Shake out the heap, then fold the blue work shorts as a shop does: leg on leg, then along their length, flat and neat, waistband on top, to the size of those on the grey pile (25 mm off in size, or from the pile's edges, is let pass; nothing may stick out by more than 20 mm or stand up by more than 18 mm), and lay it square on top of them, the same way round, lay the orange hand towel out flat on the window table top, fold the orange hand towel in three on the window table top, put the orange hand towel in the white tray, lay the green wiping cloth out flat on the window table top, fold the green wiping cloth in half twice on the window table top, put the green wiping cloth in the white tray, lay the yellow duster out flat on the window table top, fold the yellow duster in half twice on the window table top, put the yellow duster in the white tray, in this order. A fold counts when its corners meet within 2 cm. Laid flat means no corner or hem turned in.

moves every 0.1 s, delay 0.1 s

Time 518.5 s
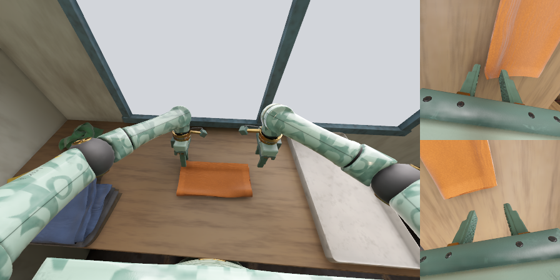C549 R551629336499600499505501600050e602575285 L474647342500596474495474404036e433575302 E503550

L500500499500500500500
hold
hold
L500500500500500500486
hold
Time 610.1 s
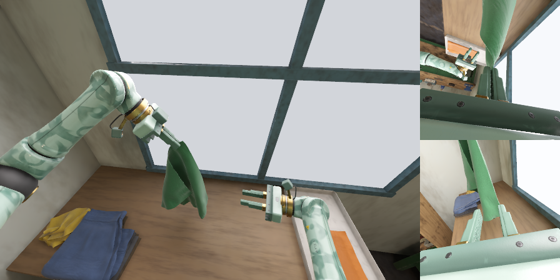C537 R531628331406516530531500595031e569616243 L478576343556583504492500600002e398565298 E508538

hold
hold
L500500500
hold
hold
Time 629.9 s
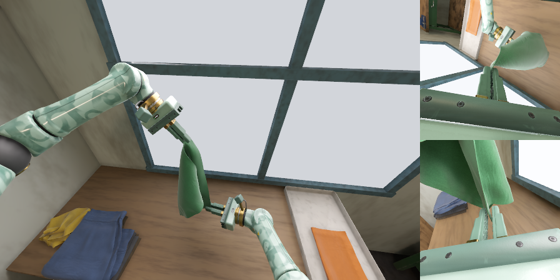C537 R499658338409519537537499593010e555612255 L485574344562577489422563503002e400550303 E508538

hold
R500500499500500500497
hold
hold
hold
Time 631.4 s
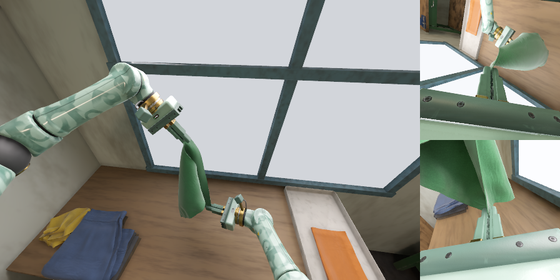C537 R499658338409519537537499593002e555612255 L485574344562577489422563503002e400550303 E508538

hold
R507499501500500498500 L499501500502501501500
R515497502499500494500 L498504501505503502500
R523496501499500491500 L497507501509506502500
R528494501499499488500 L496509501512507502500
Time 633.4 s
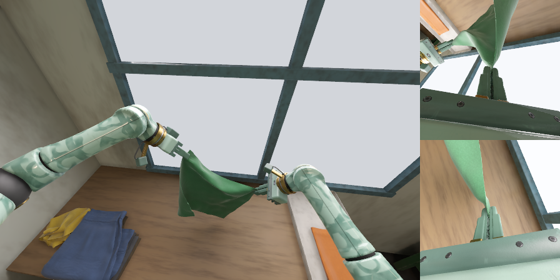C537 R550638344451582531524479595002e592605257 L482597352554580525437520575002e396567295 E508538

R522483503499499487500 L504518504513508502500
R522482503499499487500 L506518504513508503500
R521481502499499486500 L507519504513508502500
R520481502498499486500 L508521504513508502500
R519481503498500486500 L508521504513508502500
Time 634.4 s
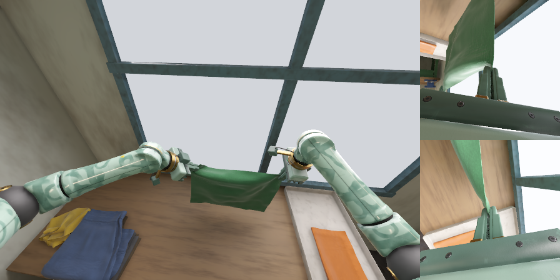C537 R571619347494596526511474596002e601591270 L489617357557569544461476589002e398576291 E508538

L499502499501501500500
R500499500
hold
L500499499
hold
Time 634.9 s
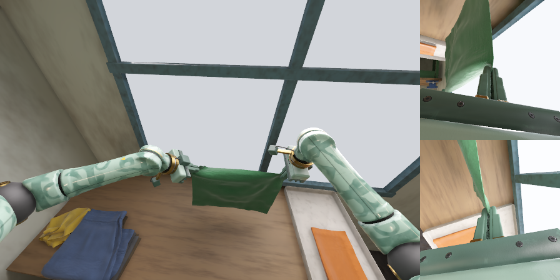C537 R572619347496596526510475596002e602589271 L489618357558569544462475589002e397574292 E508538

hold
hold
hold
hold
hold
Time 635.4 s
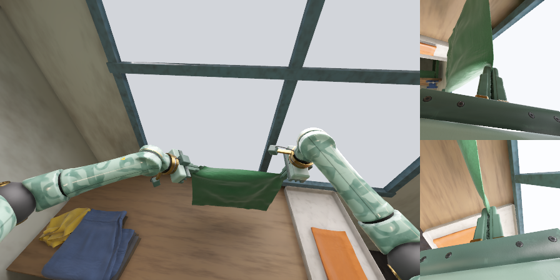C537 R572619347496596526510474596002e602589271 L489618357558569544462475589002e397574292 E508538

hold
hold
hold
hold
hold
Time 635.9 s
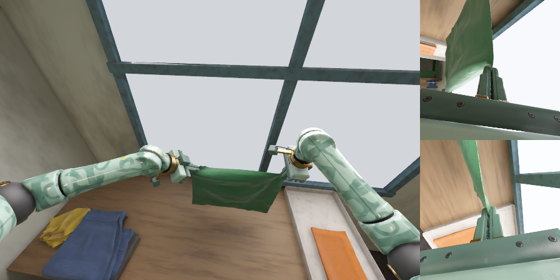C537 R572619347496596526510474596002e602589271 L489618357558569544462475589002e397574292 E508538

hold
hold
hold
hold
hold
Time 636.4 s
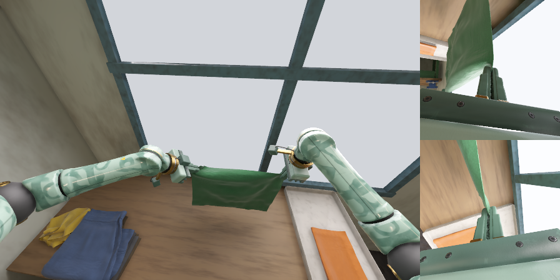C537 R572619347496596526510474596002e602589271 L489618357558569544462475589002e397574292 E508538

hold
hold
hold
R500500500 L500500501
R501503505502499499500 L501503506501500501500e503497504
R501508513503499499500 L502507511502500501500e506493509
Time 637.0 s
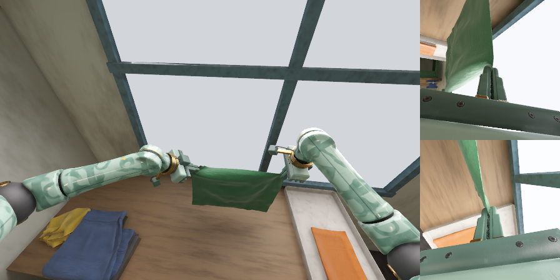C537 R572619348496596526510474596002e602589271 L489618357558569544462475589002e397574292 E508538

R501512521505500499500 L503512519504500501500e510488515
R502515526508500499500 L504515526505500502500e515486518
R501517528509500499500 L504516529505500503500
R501519527509500499500 L505517526505500502500
R501519520508500499500 L503519518504500502500
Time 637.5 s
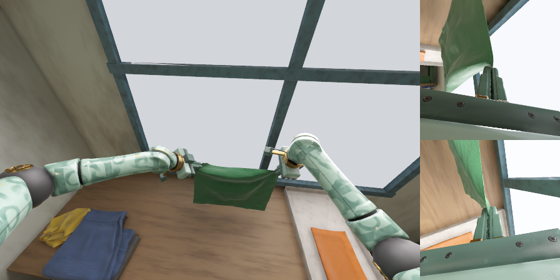C537 R573627360497593536509464593002e597591273 L491626369556567549463467587002e403569300 E508538

R501519510506500499500 L501520510503501502500
R499521498 L500522499501501502500e508501504
R498524489 L498523490500501502500e503504501
R498524485501500500500 L497523485500501502500
R499522484 L497522483500501502500e499508496
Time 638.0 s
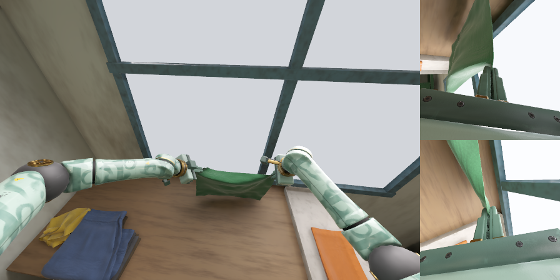C537 R572639361498591542509458590002e595594271 L491638371554568550466463586002e409569303 E508538

R499519482502500500500 L498520481501501503500
R499518480502500500500 L499518480502501503500e497510493
R498519480502500500500 L498518479502501503500
R498519481503500500500 L497518479502501502500e496511491
R498518481503500500500 L496518480502501502500
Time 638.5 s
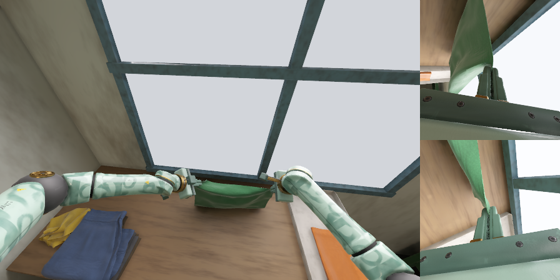C537 R572649352498589545509455589002e598600261 L490648360552569551469460586002e408575300 E508538

R499517481503500500500 L497519479502501503500
R498518480 L498520479
R498519479502500499500 L498519480502501502500
R498519478503500499500 L497518480502501503500
R497518478503500500500 L497518480502501503500
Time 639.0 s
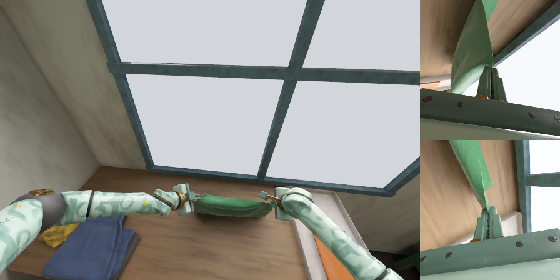C537 R571660341499587549509451587002e600604250 L489659350549570552473456585002e406583293 E508538

R497518480503500500500 L497518480502501503500
R497519481 L497519480502501503500
R497519481502500500500 L498519481
R497519480503500500500 L498519482502500502500
R497518480503500499500 L498517483502501503500
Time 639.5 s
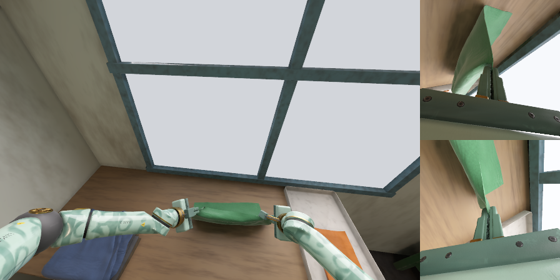C537 R570670330499585553509447584002e601607239 L488669339547570553476452584002e406591286 E508538

R497517481503500499500 L498515483502501503500
R498516483 L498515484501501502500
R498515484502500500500 L498515484501501502500
R498514484503500500500 L498514484501501502500
R497513484503500500500 L498514484502501502500
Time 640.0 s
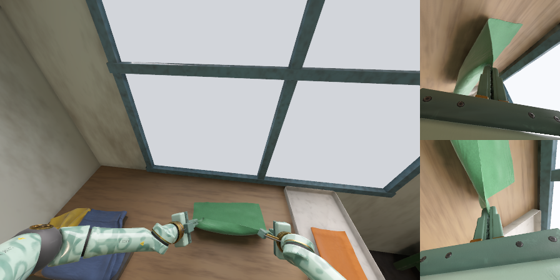C537 R568679321499582557508443582002e600609231 L487678331545571554480449583002e407596279 E508538

R497514484502500500500 L498514484502502502500
R498514484502500499500 L497515483501502502500
R500514484503500499500 L497515483501501502500
R500514484 L498514483501501502500
R500514483502500500500 L499513483501501502500
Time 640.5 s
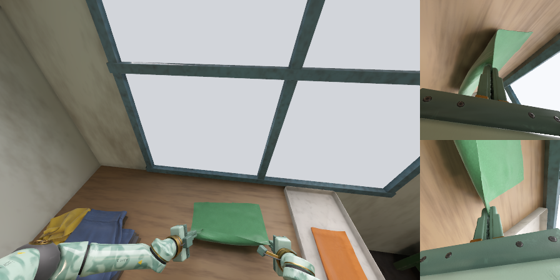C537 R568686312500580560508440579002e598611223 L486686322544571555484446583002e408601273 E508538

R499515483503500500500 L498513483501501502500
R498515483503500500500 L498514483502501502500
R497514484502500499500 L498514484502501502500
R498512485502500499500 L498512485501501502500
R498510486 L497510487501501501500
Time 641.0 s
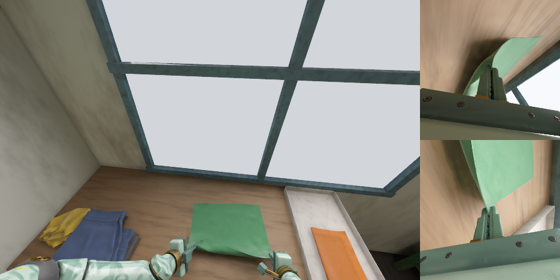C537 R567694304500577564507436577002e594612216 L485693313542571556488443582002e410605267 E508538

R498508487501500500500 L498507488
R499507488501500500500 L499506488501500500500e500506487
R499507488502500500500 L499506489
R498507488 L499506488501500500500e502506485
R499507489 L499506488502500501500
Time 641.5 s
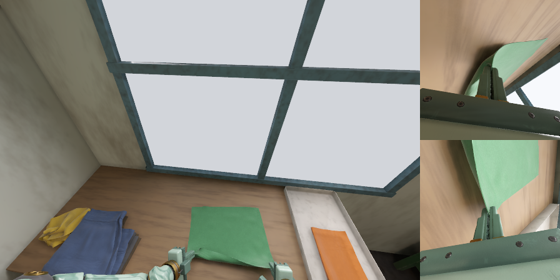C537 R566698297500576566507435575002e590613210 L484697307542571557488442581002e410608261 E508538

R500507489501501500500 L499506488
R499505491 L499505491501500500500
R499503494501500500500 L498503493
R500502496 L499501497
hold
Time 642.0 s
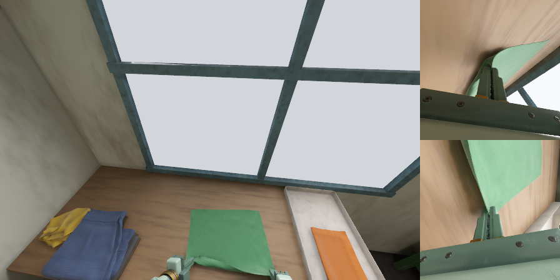C537 R566701293500575567508434574002e587613207 L484699302542570558489441580002e411610255 E508538

L500500500
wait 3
R500499501
hold
hold
R500500500
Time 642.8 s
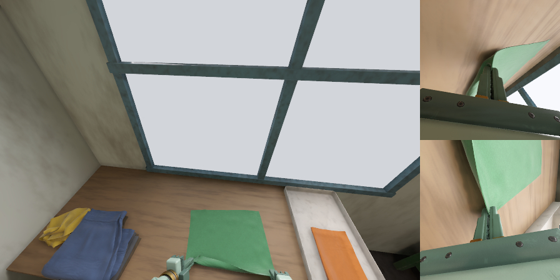C537 R566702293500575567508434574002e587613206 L484700302542570558488441580002e411610255 E508538

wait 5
E498508
E490532
E481563
E473587
E472590
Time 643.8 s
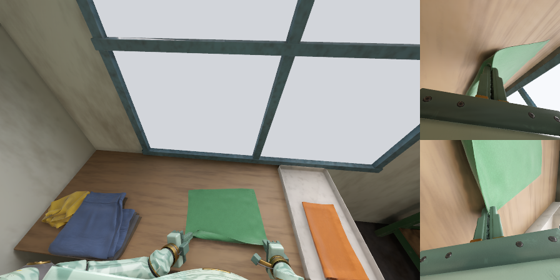C546 R563698297497575567504434575002e588610212 L480696303539570560485441579002e410607253 E505547

E478571
hold
hold
hold
hold
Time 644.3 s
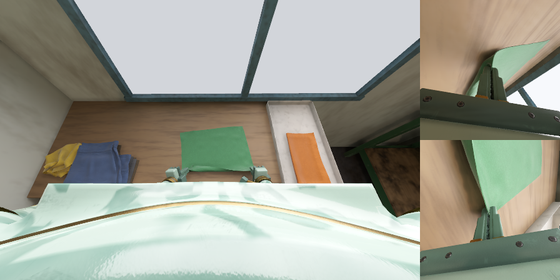C563 R556694307491575566498434575002e589605225 L474692305534570563478441577002e408602250 E500564

hold
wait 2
R500499499 L500498500501503499500
R499499498 L500496500501506497500
R499498497 L500494500501509496500
R500498496 L499493499502512494500
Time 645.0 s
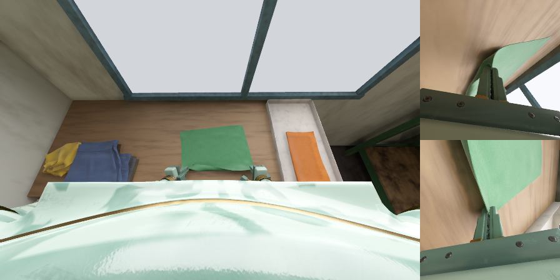C563 R556693307491575566498434575002e589605224 L474690305539568562481441578002e407601250 E500564

R500498495 L500492498502514493500
R500498495 L499492497501514493500
R500498495 L499492498501514494500
R500498496 L499493498502514494500
R500498497 L500493498502514494500
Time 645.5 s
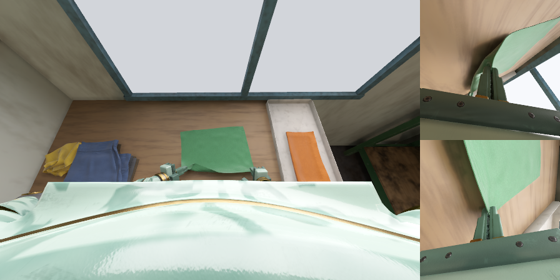C563 R556692304491575566498434575002e590604222 L474686305560561552493439579002e401597253 E500564

R500498497 L500493498501514493500
R500499496 L499494498502514493500
R500499496 L500495498502514493500
R500499497 L501497498502514494500
R501499497 L500497497502514494500
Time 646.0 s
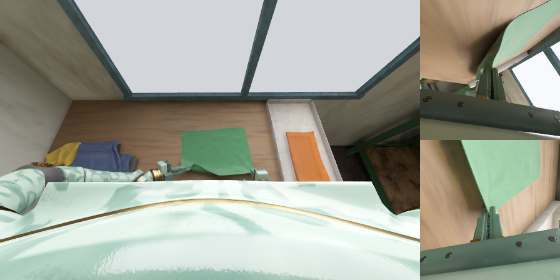C563 R556692302491575566498434575002e590604220 L474684303578551536506436577002e401591268 E500564

R501499497 L500496497503514494500
R500499497 L499496497503514494500
R500499496 L500497497502514494500
R500499496 L500497498502513495500
L500497498502511496500
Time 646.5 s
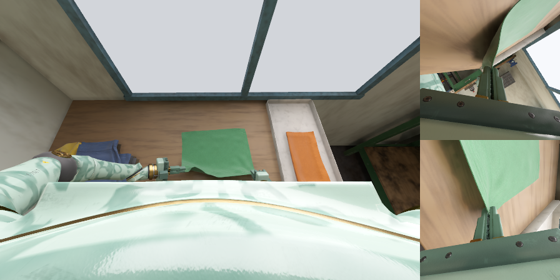C563 R556691301491575566498434575002e590603219 L473682302590540516518432571002e407591276 E500564

R501500499 L500497498501508497500
L500499499501504498500
hold
hold
hold
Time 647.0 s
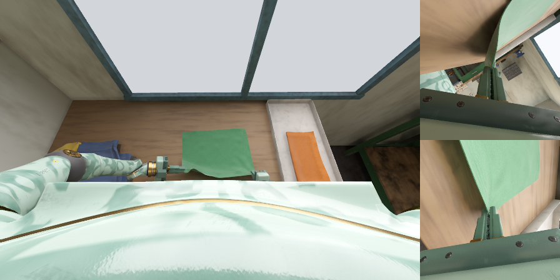C563 R557691300491575566498434575002e590603218 L473681301593536508522429567002e412593277 E500564

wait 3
R500500499 L500501498499499502500
R500501498 L501503496498498503500
R500503497 L500505494497497505500
R500504497 L499507492496496506500
R500504496 L499507491496495507500
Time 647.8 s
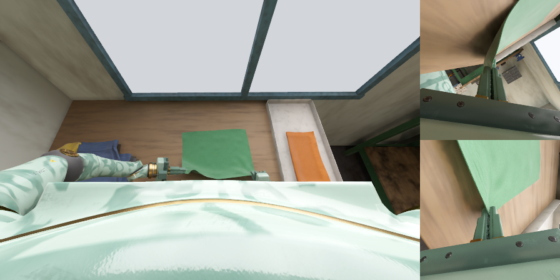C563 R556692300491575566498434575002e590603218 L473683299591540510522432570002e410592277 E500564

R500504496500500500514 L500506490496496506514
R501502496500500500508 L500504492497497504508
R501501497500500500506 L499502494498498503517
R500500497 L499501495
R499500496500500500504 L499500496500500500521
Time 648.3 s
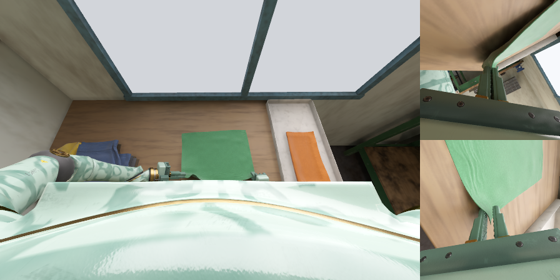C563 R557694298491575566498433575019e588603217 L473685295586549513523439576002e406590276 E500564

R499499493 L498500493
R499498491499500500500 L497499491
R500497488498500500500 L495499488
R501496486498500500505 L494499486500500501505
R501492487496500500500 L492496487498499502500
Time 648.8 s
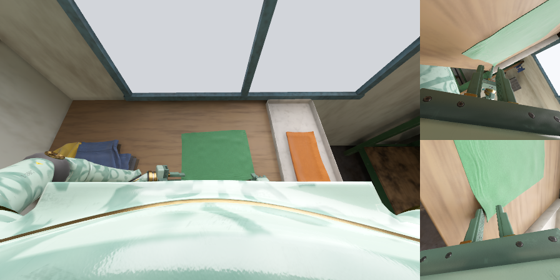C563 R557693294491576565498435576023e589602214 L472685291586549513523439576023e404590274 E500564

R501488490494500499505 L491492490497497504505
R500484493491500499500 L489488494495495507500
R499481496489500500505 L488484496493493510505
R499480497488500500500 L488482497492493510500
R500480496488500500500 L488483495493493510500
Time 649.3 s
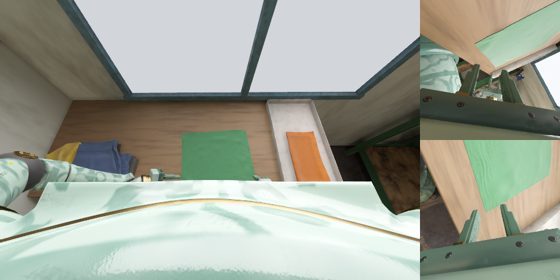C563 R557686289492583555497445583038e598598214 L466681287579559515524447582038e393583272 E500564

R500483497491500500500 L490486496494495508500
R499487499494500500500 L493490496496497505500
R500493500496500500500 L497495499498498502500
R500498501498500500505 L499499499499499501505
hold
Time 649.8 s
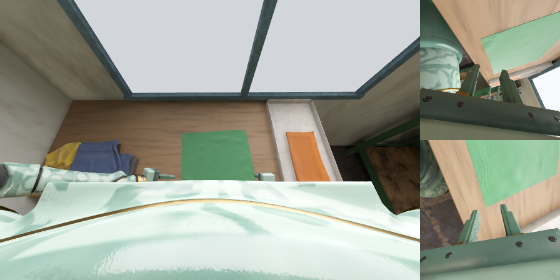C563 R557678287492591542497458591038e604596218 L462675285570570516522458588038e384576266 E500564

hold
R500499500500500500497 L500500500500500500497
hold
hold
hold
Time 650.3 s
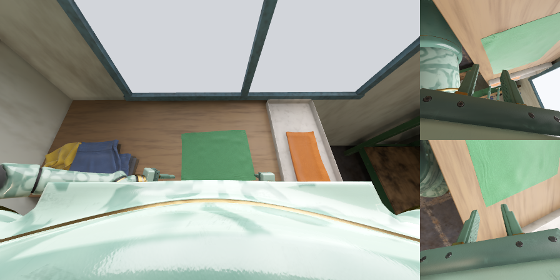C563 R556678288492591541497458591040e604596218 L462675285570570516522458588040e384576266 E500564

hold
Le502498507
Le503496513
L500499500e505495515
Le506495516
Le508495518
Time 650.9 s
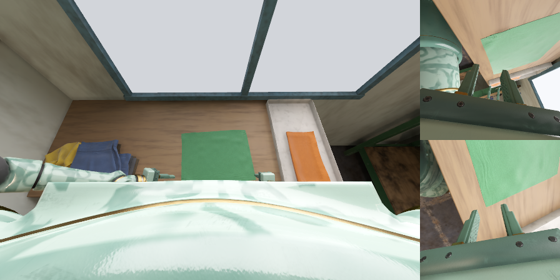C563 R557678288492591541497458591040e604596218 L462674285570570516522458588040e385575270 E500564

Re505499506
Re514496517 Le503498507
Re519494526
Re519492529
Re517492530
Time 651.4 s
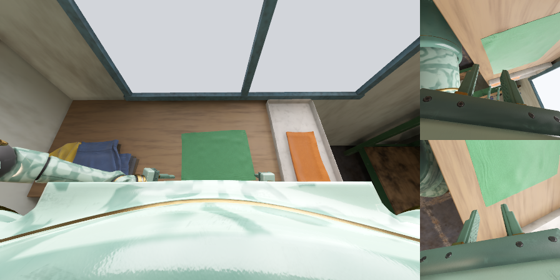C563 R556678288492591541497458591040e609595224 L462674285570570516522458588040e387573276 E500564

Re515492530
Re512492529
Re510492529
Re508492529
R497498500499498500500e504495522 L500499503500498502500
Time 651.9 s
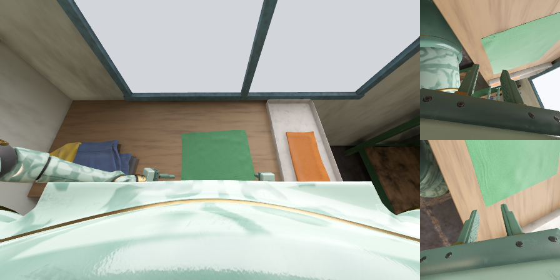C563 R557678288493591542497458591040e616591240 L462675285570570516522458588040e388573276 E500564

R493496501498496499500 L500496506500495505500
R490495501498495498500 L500494507500494506500
R489494501498495498500 L500493506500494506500
R489494502498496498500 L500494508500494508500e507490521
R488494503497495498500 L500495509500493509500
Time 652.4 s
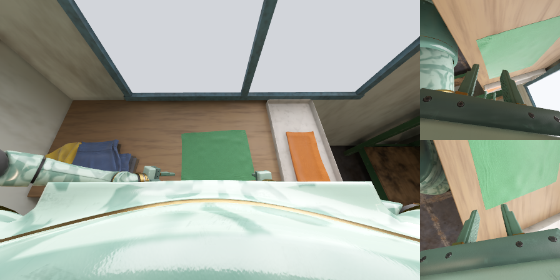C563 R553676288492592539490460591040e616590247 L462672288563575521518460590040e386572275 E500564

R484493503496494497500 L499493510500491511500e509490521
R480491504496492496500 L498490512499488513500e509491519
R479489504496491496500 L497489513499487514500e508494514
R480487504496491496500 L497488513499487514500e507498509
R480487503495491496500 L498487513500487515500e506503504
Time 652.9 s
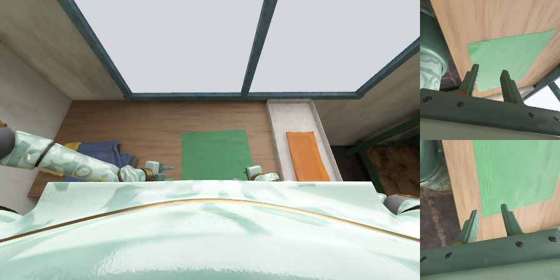C563 R544672290493594532477467592040e611593252 L461668293541586529510464593040e390567284 E500564

R479487503495491496500 L498487513500487515500e506507502
R479487505496491496500 L498486512499487515500
R479488506496491496500 L497486512499487515500
R479488506496491496500 L498486512500486514500
R479488505495491496500e480504518 L499487512500486514500
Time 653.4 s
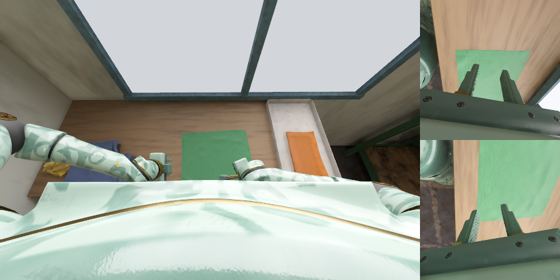C563 R533665292496597523459477588040e602597260 L459661300509594534498466594040e395568288 E500564

R478488504495491497500 L499488513500486512500
R478489503496490497500 L499488515499485509500e517504509
R478490501497489497500 L499489516498483504500
R477490499498488498500 L500491518498482499500
R476489499498487498500 L501492520498482496500
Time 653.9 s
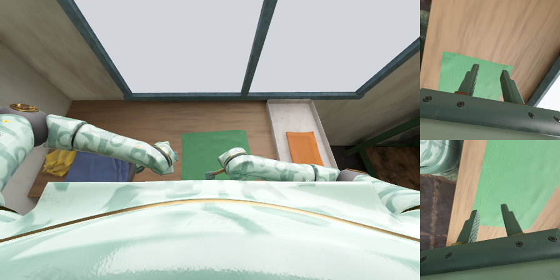C563 R521659294498599515442487581040e591599268 L458655307484594530479467592040e403570294 E500564

R476490499498487498500 L502492521498482495500
R476491499498486498500 L502492522498482494500
R476491499497486498500 L502492521498482494500
R475491499497487499500 L502492520498482494500
R475491498498487499500 L503493521498482495500
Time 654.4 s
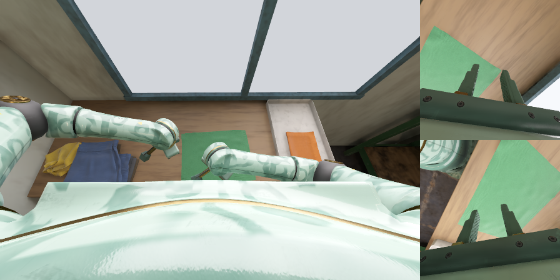C563 R508654294499599511423492564040e579600275 L459651318484597521447474581040e403567296 E500564

R476491498498487498500 L503493521498482495500
R475490498498487498500 L502492521498482494500
R475489498498486499500 L501492521498482494500
R476489498498486499500 L501492522498482494500
R476490498498487498500 L502492522498482495500
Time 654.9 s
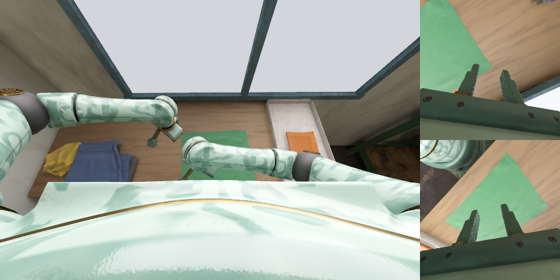C563 R495649293500600507410497543040e566599280 L460647329489599512421484558040e405564298 E500564

R477491498498487498500 L502492521498482495500
R477491499498487498500 L503492520498482494500
R477491499497486498500 L503492520498482494500
R477491498497486499500e476489510 L502493522498482495500
R477491498498487499500 L501494522498482495500
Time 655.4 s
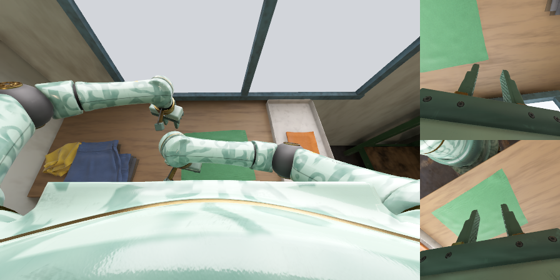C563 R482644293503600502402502519040e552595285 L461643341496600505404495529040e407562301 E500564

R477490499498487499500 L502493522498482494500
R477489499498487499500 L502492521498483494500
R481492499498489499500 L502493517498486496500
R487495500499492499500 L502495513499490497500
R493498501 L502498507500494498500
